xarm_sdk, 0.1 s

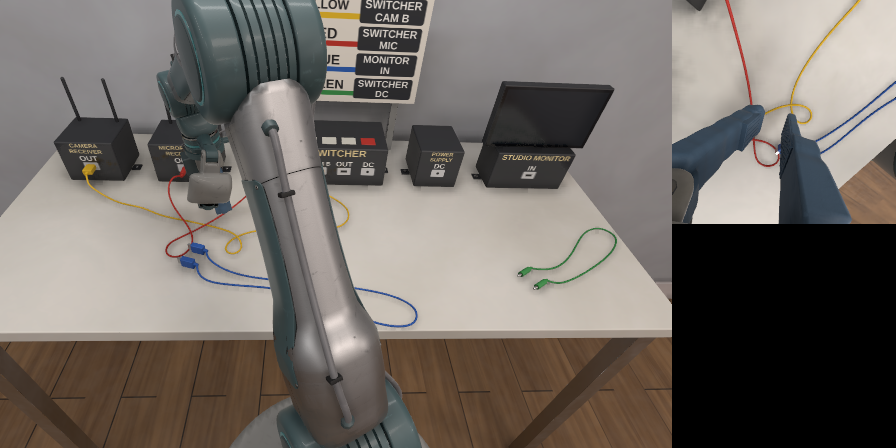R 407 380 85, 3 -9 -100, -72 -69 4, 26. Base. Camera -135 -13 637, 71 19 -68, 31 -95 5
arm.set_servo_cartesian([407.5, 380.3, 85.4, 177.5, -4.9, -46.1])
arm.set_gripper_position(245)
base.move(0.0, 0.0, 0.0)

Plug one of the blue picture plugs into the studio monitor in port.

arm.set_servo_cartesian([391.2, 386.5, 86.0, 177.1, -3.4, -53.6])
